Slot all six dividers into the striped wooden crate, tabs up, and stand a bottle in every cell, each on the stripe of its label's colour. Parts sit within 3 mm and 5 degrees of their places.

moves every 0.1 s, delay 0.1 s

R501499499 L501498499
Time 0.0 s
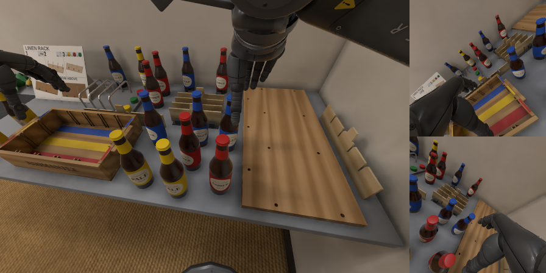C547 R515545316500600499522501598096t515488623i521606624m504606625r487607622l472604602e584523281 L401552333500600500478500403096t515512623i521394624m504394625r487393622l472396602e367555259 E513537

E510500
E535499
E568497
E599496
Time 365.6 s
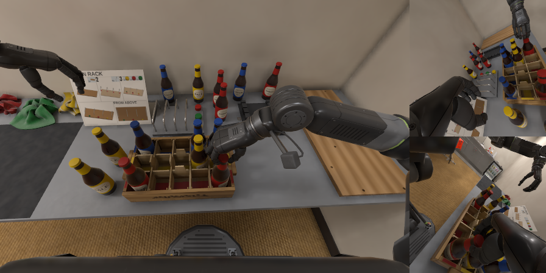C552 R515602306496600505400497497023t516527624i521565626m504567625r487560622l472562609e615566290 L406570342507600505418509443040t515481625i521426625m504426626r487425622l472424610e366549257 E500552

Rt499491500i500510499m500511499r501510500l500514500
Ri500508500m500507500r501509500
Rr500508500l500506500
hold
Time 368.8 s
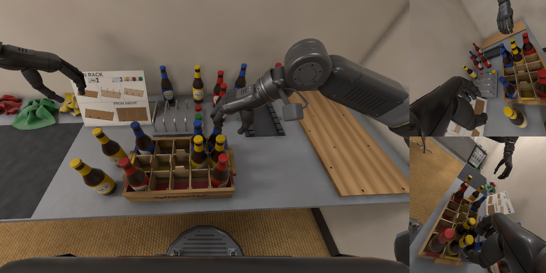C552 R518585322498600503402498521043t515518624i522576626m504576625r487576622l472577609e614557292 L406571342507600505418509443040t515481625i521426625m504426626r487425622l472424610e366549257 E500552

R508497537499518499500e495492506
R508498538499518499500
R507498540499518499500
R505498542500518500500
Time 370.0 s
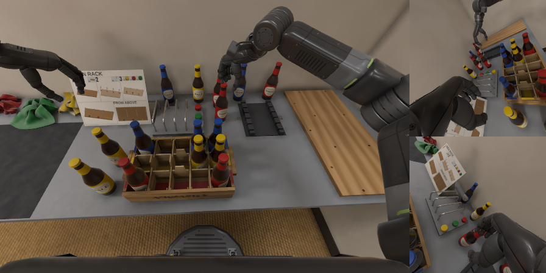C552 R522584376501600499445501584043t515518624i522576626m504576625r487576622l472578609e596551306 L406570342507600505418509443040t515481625i521426625m504426626r487425622l472424610e366548257 E500552

R498502545501518500500
R498505540501517500500
R499510530501512500500
R499514519501506500500
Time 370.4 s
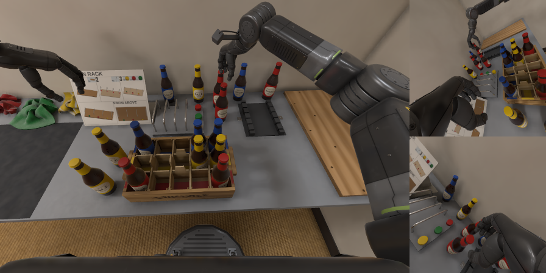C553 R521585392501600499464501593043t515518624i522576626m504576625r487577622l472578609e582550312 L406570342507600505418509443040t515481625i521426625m504426626r487425622l472424610e366548257 E500552

R501519509
R501521503
R501518500501500500500e500506500
R500513499
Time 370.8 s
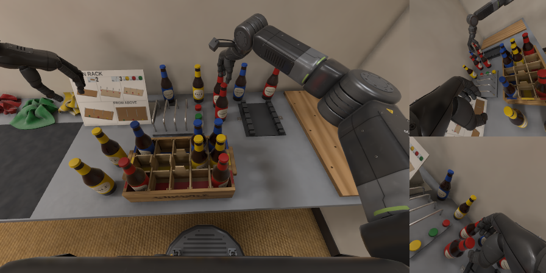C553 R521594398501600499469501595043t515518624i522576626m504576625r487577622l472578609e577553313 L406570342507600505418509443040t515481625i521426625m504426626r487425622l472424610e366548257 E500552

R501505499
hold
hold
hold
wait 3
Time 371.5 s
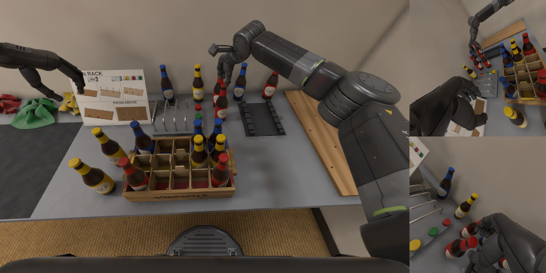C553 R521596398501600500469500595043t515518624i522576626m504576625r487577622l472578609e578554313 L406570342507600505418509443040t515481625i521426625m504426626r487425622l472424610e366548257 E500552

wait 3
R501502499
R501505499
R501509499
R501510499
R501512499
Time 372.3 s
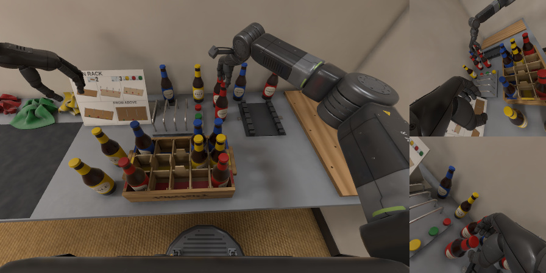C553 R521598398501600500469500595043t515518624i522576626m504576625r487577622l472578609e578555313 L406570342507600505418509443040t515481625i521426625m504426626r487425622l472424610e366548257 E500552

R502512500
R502509500
R502505500
R501502499
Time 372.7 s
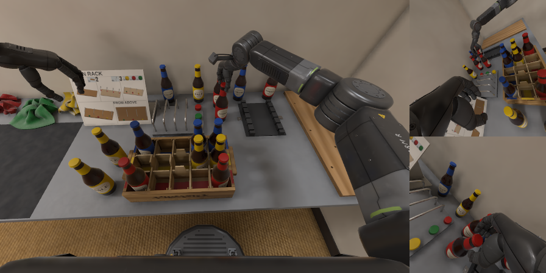C553 R521603398501600500469500595043t515518624i522576626m504576625r487577622l472578609e577558313 L406570342507600505418509443040t515481625i521426625m504426626r487425622l472424610e366548257 E500552

hold
hold
hold
R502500499i499499500r500496500l500497500
Rt500505500i499496499m500499500r500493500l500494500
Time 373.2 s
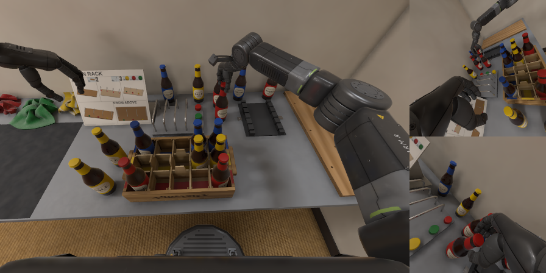C553 R521604398501600500469500595043t515518624i522576626m504576625r487577622l472578609e577558313 L406570342507600505418509443040t515481625i521426625m504426626r487425622l472424610e366548257 E500552

Rt500502501i500497500m500498500r500498500l500498500
Rt500504500i500495500m500495500r500495500l501495500
Rt500504500i500496500m500495500r500494500l501495500
Ri500495500m500495500r500494500
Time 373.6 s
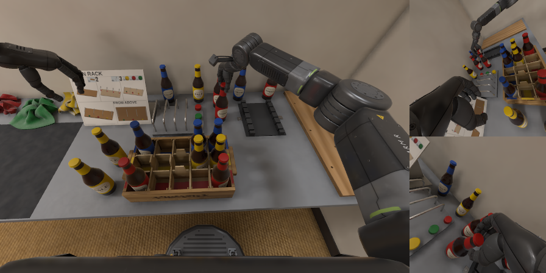C553 R521604398501600500469500595036t515521624i521571626m504573625r487571622l472573609e577558313 L406570342507600505418509443040t515481625i521426625m504426626r487425622l472424610e366548257 E500552

Rt500504500i500495500m500495500r500494500l500495500
Rt500503500i500495500m500495500r500494500l500495500
Rt500504500i500499500m500495500r500494500l500495500
Rt500504500m500495500r500494500l500495500
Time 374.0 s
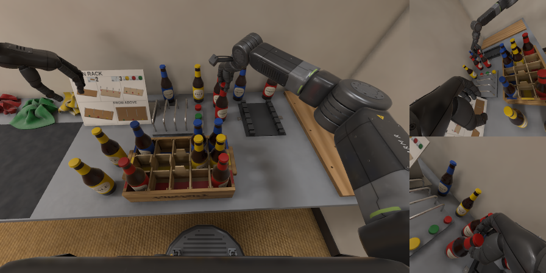C553 R521604398501600500469500595026t515526624i521566626m504567625r487562622l473566609e577558313 L406570342507600505418509443040t515481625i521426625m504426626r487425622l472424610e366548257 E500552

Rt500504500m500495500r500494500l500495500
Rt500504500m501500500r500494500l500495500
Rt500503499i500497499m501498499r500501499l500499500
Rt500509497i500494498m501496498
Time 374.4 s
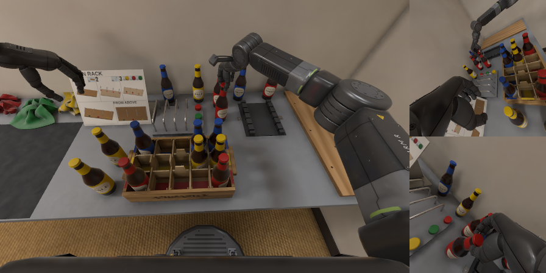C553 R521604398501600500469500595022t516529625i521567626m504566626r487555622l472560609e577558313 L406570342507600505418509443040t515481625i521426625m504426626r487425622l472424610e366548257 E500552

Rt501514495i500490497m500493497
Rt500510497i500494498m500495498
Ri499494499
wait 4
R501498498
hold
hold
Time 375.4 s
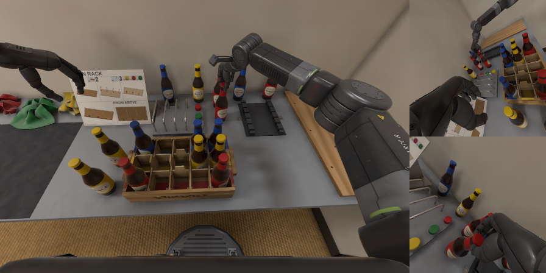C553 R521604398501600500469500595020t516530624i521566625m504565625r487559621l472561609e578558313 L406570342507600505418509443040t515481625i521426625m504426626r487425622l472424610e366548257 E500552

hold
R501495498
R501491498
R501484498
R501475499t500511497i500493498m500495498
R501467499t501513497i500492498
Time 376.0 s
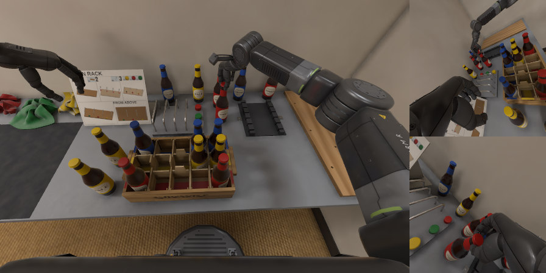C553 R521602397501600500469501595020t516530624i521566625m504565625r487559621l472561609e578557312 L406570342507600505418509443040t515481625i521426625m504426626r487425622l472424610e366548256 E500552

R501460499t501514496i500491497m500494498
R500458499
R500458499t501515495i499490497m501493498l500499500e494478501
R499460497
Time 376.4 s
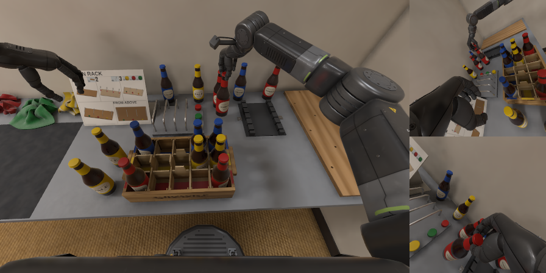C553 R521589398501600500469500595019t516531624i521565625m503564625r487559621l472561609e577551313 L406570341507600505418509443040t515481625i521426625m504426626r487425622l472424610e366548256 E500552

R498461495
R492463491500498500500
R485466486500496500500
R477474479500493500500
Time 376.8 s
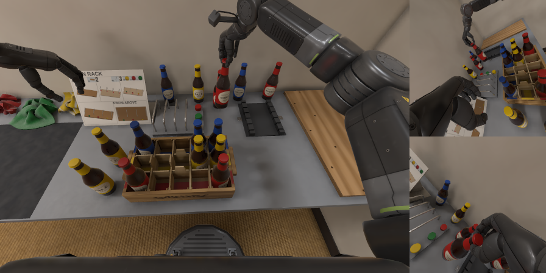C553 R520575396501600500468500595019t516531624i521565625m504564625r487559621l472560609e576544313 L406570342507600505418509443040t515481625i521426625m504426626r487425622l472424610e366548256 E500552

R470482474500491500500e495491500
R466489471500489500500
R464492470500489500500
R464496470499490500500
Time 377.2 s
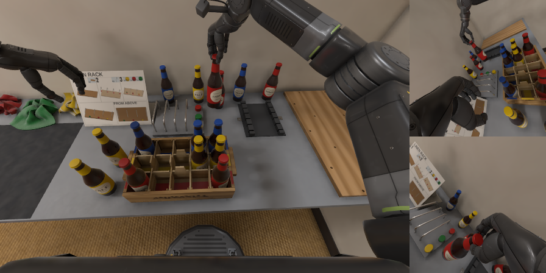C552 R510569389501600500460500591019t516531624i521565625m504564625r487559621l472560609e574541313 L406570342507600505418509443040t515481625i521426625m504426626r487425622l472424610e366548256 E500552

R464496470499490500500
R464495470500490500500e488497501
R465495470500489501500
R466494469500489501500
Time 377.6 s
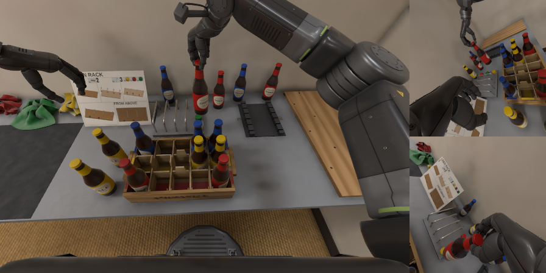C552 R494568377501600500445501584019t516531624i521565625m504564625r487559621l472560609e570541314 L406571342507600505418509443040t515481625i521426625m504426626r487425622l472424610e366549257 E500552

R467494467500489500500
R470496464500490500500
R474496462500489500500e492496500
R481497463499488500500
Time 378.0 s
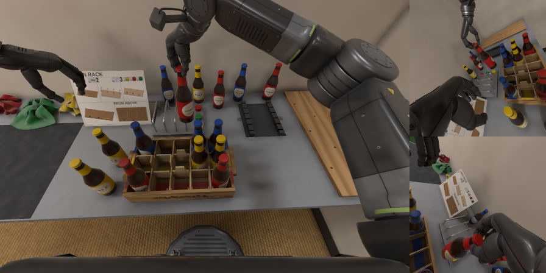C552 R480567364501600501434500575019t516531624i521565625m504564625r487559621l472560609e566541315 L406571342507600505418509443040t515481625i521426625m504426626r487425622l472424610e366549257 E500552

R487496464499487500500
R492496465499487501500
R495497465500488501500
R498498463500488500500
